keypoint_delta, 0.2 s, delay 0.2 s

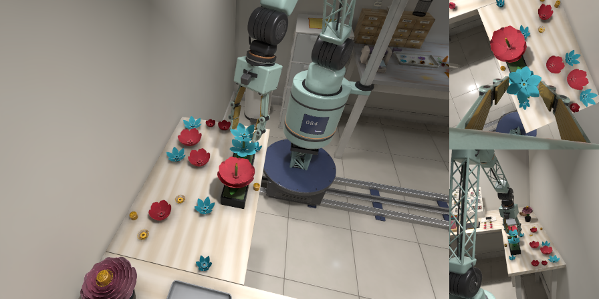R 71 594 704, -14 98 -15, -74 0 67, 88. Base. Camera 788, 0 70 71, 100 0 0

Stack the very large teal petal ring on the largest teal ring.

R501512500495500503503500496
